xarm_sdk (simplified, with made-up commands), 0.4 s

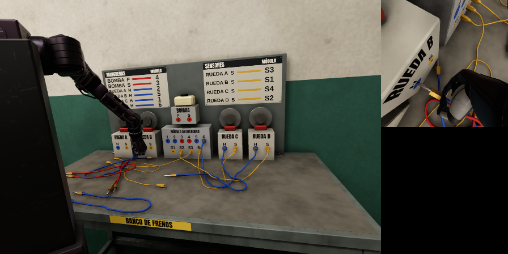R 430 -395 50, 60 32 -73, -52 -54 -66, 1, tips 12 27 90, 16 43 92, 5 38 53, -9 35 47, -18 35 43. Base. Camera -688 -199 423, 88 -41 -22, -44 -90 -7
arm.set_servo_cartesian([429.6, -394.9, 49.8, -137.7, -9.2, -52.1])
arm.set_gripper_position(8)
arm.move_thumb(12.5, 27.1, 90.5)
arm.move_index(16.1, 42.9, 92.0)
arm.move_middle(5.5, 38.1, 52.7)
arm.move_ring(-8.8, 35.1, 47.3)
arm.move_little(-18.1, 34.7, 42.8)
base.move(0.0, 0.0, 0.0)

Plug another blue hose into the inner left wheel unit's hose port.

arm.set_servo_cartesian([430.4, -394.6, 49.1, -137.7, -9.2, -52.1])
arm.set_gripper_position(0)
arm.move_thumb(16.0, 39.7, 83.8)
arm.move_index(18.8, 29.5, 82.1)
arm.move_middle(5.5, 38.1, 52.6)
arm.move_ring(-8.9, 35.3, 47.2)
arm.move_little(-17.7, 34.7, 42.6)
